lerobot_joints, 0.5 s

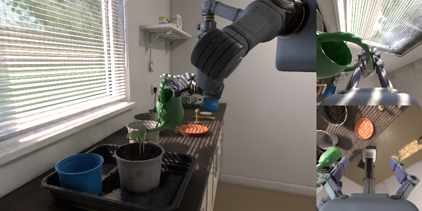R joints 96 -22 19 3 -115 23, 625 15 497, 0 0 -100, 0 -100 0, 106. L joints -47 62 137 -66 -68 38, 438 379 356, 92 38 12, -22 24 94, 13. Torso joints 944. Camera -396 807 425, 89 -42 -19, -43 -90 -1
{"right_j1.pos": 96.4, "right_j2.pos": -22.0, "right_j3.pos": 19.5, "right_j4.pos": 2.6, "right_j5.pos": -115.4, "right_j6.pos": 23.0, "right_grip.pos": 100, "left_j1.pos": -47.4, "left_j2.pos": 62.0, "left_j3.pos": 136.9, "left_j4.pos": -66.0, "left_j5.pos": -67.9, "left_j6.pos": 38.1, "left_grip.pos": 12, "t1.pos": 944.0}

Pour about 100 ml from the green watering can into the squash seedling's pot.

{"right_j1.pos": 95.8, "right_j2.pos": -22.1, "right_j3.pos": 20.6, "right_j4.pos": 2.4, "right_j5.pos": -115.9, "right_j6.pos": 23.0, "right_grip.pos": 100, "left_j1.pos": -47.3, "left_j2.pos": 61.7, "left_j3.pos": 137.0, "left_j4.pos": -66.3, "left_j5.pos": -67.9, "left_j6.pos": 38.4, "left_grip.pos": 0, "t1.pos": 944.1}
